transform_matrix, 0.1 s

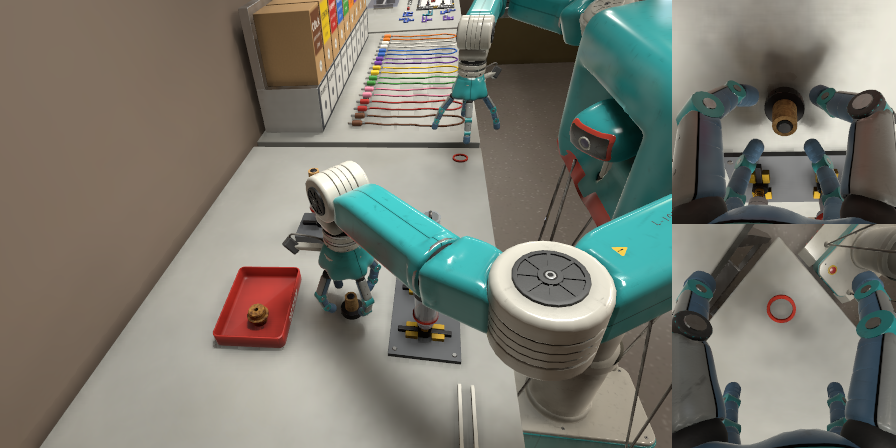R 307 -270 96, 0 0 -100, 4 100 0, 126, tips 0 -73 123, 72 0 123, 0 72 123, -72 0 123. L 528 246 40, 0 0 -100, 66 -75 0, 58, tips 0 36 123, 36 0 124, 0 -36 123, -36 0 123. Base. Camera 425 689 564, 19 -76 -63, -98 -16 -10
right matrix: -0.999 0.036 0.003 0.307 0.036 0.999 0.003 -0.270 -0.003 0.003 -1.000 0.096; gripper: 0.126; thumb: 0.000 -0.073 0.123; index: 0.072 0.000 0.123; middle: 0.000 0.072 0.123; ring: -0.072 0.000 0.123
left matrix: 0.748 0.664 0.002 0.528 0.664 -0.748 0.001 0.246 0.002 0.000 -1.000 0.040; gripper: 0.058; thumb: 0.000 0.036 0.123; index: 0.036 0.000 0.124; middle: 0.000 -0.036 0.123; ring: -0.036 0.000 0.123
base: 0.000 0.000 0.000

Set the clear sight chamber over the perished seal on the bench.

right matrix: -0.999 0.036 0.003 0.307 0.036 0.999 0.003 -0.270 -0.003 0.003 -1.000 0.095
left matrix: 0.748 0.664 0.001 0.529 0.664 -0.748 0.002 0.245 0.002 -0.001 -1.000 0.075; gripper: 0.056; index: 0.035 0.000 0.123; middle: 0.000 -0.035 0.123; ring: -0.035 0.000 0.123
